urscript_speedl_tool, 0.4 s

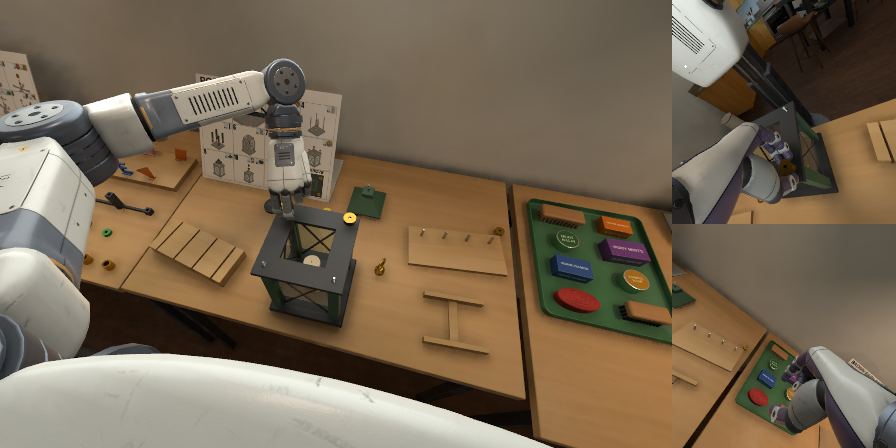R 482 348 187, 0 100 0, 26 0 97, 22, tips 15 21 124, 15 73 125, 6 43 74, -10 40 66, -21 40 59. L -101 470 376, 0 100 0, -7 0 100, 19, tips 18 -30 124, 24 -64 125, 6 -64 125, -10 -43 56, -22 -42 51. Base. Head 14 55. Camera 1455, 0 82 57, 100 0 0

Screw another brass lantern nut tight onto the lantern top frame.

speedl(in_tool([0.000, 0.000, 0.000, 0.00, 0.00, 0.00]), a=5) # right
rq_move(196) # right
set_thumb([0.000, 0.000, 0.000]) # right
set_index([0.000, 0.000, 0.000]) # right
set_middle([0.000, 0.000, 0.000]) # right
set_ring([0.000, 0.000, 0.000]) # right
set_little([0.000, 0.000, 0.000]) # right
speedl(in_tool([-0.001, -0.002, 0.000, 0.00, 0.00, -1.71]), a=5) # left
rq_move(182) # left
set_thumb([0.001, 0.011, 0.000]) # left
set_index([0.000, -0.009, 0.000]) # left
set_middle([0.000, -0.011, 0.000]) # left
set_ring([0.000, 0.000, 0.000]) # left
set_little([0.000, 0.000, 0.000]) # left
set_base([0.000, 0.000, 0.000])
set_head([0.00, 0.00])
